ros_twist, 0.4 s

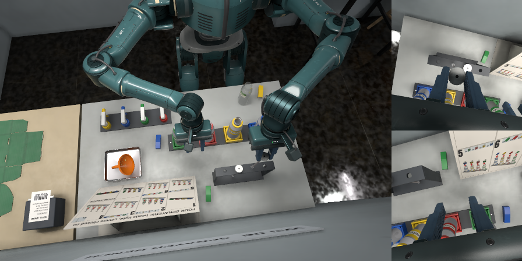R 533 -154 248, 30 0 -95, 0 -100 0, 40. L 613 45 357, 31 0 -95, 0 -100 0, 25. Base. Camera 749 -167 1021, -34 3 -94, 13 99 -1

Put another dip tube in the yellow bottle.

right_twist: {linear: {x: 0.000, y: 0.000, z: 0.000}, angular: {x: 0.00, y: 0.00, z: 0.00}}
right_gripper: {position: 0.040}
left_twist: {linear: {x: -0.026, y: 0.000, z: 0.034}, angular: {x: 0.00, y: 0.00, z: -0.04}}
left_gripper: {position: 0.021}
cmd_vel: {linear: {x: 0.000, y: 0.000}, angular: {z: 0.000}}
